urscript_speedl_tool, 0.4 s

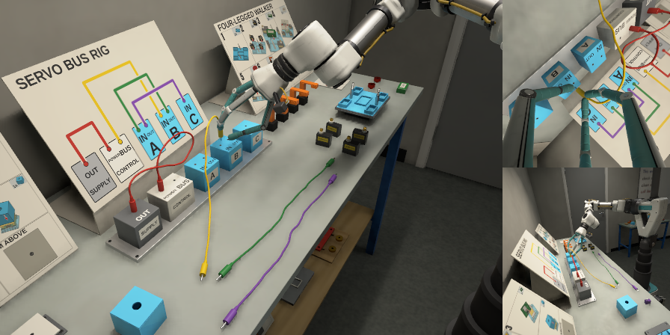R -77 485 867, -69 71 9, -71 -70 11, 20, tips 0 -35 200, 6 0 194, -8 2 195. Base. Camera 610, 0 57 82, 100 1 0

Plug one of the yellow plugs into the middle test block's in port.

speedl(in_tool([0.003, -0.009, 0.012, 0.00, 0.00, 0.00]), a=5)
rq_move(227)
set_thumb([0.000, 0.000, 0.000])
set_index([0.000, 0.000, 0.000])
set_middle([0.000, 0.000, 0.000])
set_base([0.000, 0.000, 0.000])
